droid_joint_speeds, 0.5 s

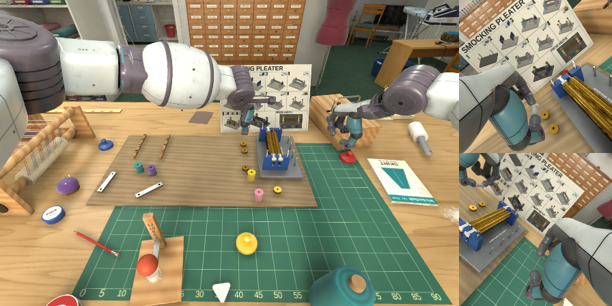R joints 124 68 -109 108 70 -50 37, 736 -358 163, 0 0 -100, 98 18 0, 18, tips 24 31 134, 25 85 135, 8 54 92. L joints 120 18 -113 83 66 -53 70, 860 -64 119, -1 0 -100, -99 16 1, 10, tips 24 -36 133, 26 -78 135, 9 -54 82. Torso joints 490. Base. Head 0 41. Camera 193 0 583, 75 0 -66, 0 -100 0

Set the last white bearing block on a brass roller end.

[-0.01, 0.00, 0.00, 0.00, 0.00, 0.00, 0.00, 0.85, 0.000, 0.000, 0.000, 0.000, 0.000, 0.000, 0.000, 0.000, 0.000, -0.11, -0.53, 0.06, -0.69, 0.11, -0.25, 0.19, 0.95, 0.000, 0.000, 0.000, 0.000, 0.000, 0.000, 0.000, 0.000, 0.000, 0.002, 0.000, 0.000, 0.000, 0.00, 0.00]
